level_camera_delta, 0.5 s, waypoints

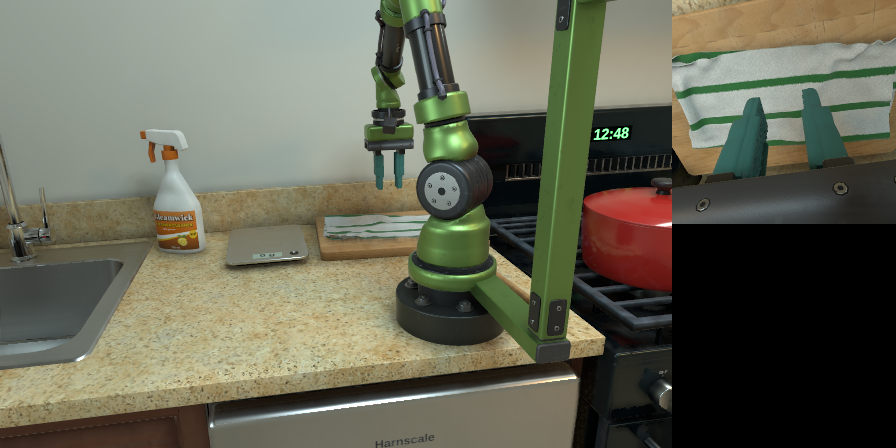R 104 252 1051, 0 100 0, -99 1 -11, 30. Camera 394, -1 31 95, 100 4 0

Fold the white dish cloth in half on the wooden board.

R386541496500500500500
